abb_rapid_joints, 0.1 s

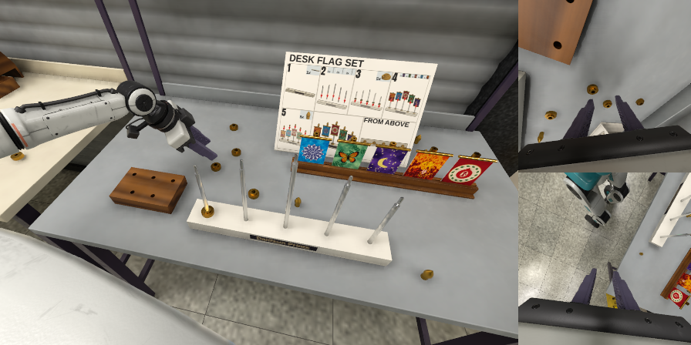R joints 135 81 -99 122 -64 115 -73, 300 -361 338, 0 1 -100, 87 50 0, 38. L joints 50 69 -61 89 82 -50 -26, 566 398 69, 48 -22 -85, 62 77 16, 51. Torso joints 350. Base. Head 25 48. Camera 142 33 558, 61 28 -74, 42 -91 0
T_ROB_R: MoveAbsJ [134.7,80.6,-99.3,121.6,-63.8,114.9,-73.3], vmax, fine, tool0;
T_ROB_R: g_MoveTo 38.4;
T_ROB_L: MoveAbsJ [50.0,68.9,-60.8,88.8,81.5,-49.7,-26.4], vmax, fine, tool0;
T_ROB_L: g_MoveTo 51.0;
Set_torso [350.1];
Set_base [0.0,0.0,0.0];
Set_head [25.0,47.9];

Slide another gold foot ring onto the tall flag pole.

T_ROB_L: MoveAbsJ [49.4,68.5,-59.1,86.5,89.3,-51.3,-32.0], vmax, fine, tool0;
Set_head [24.8,47.8];
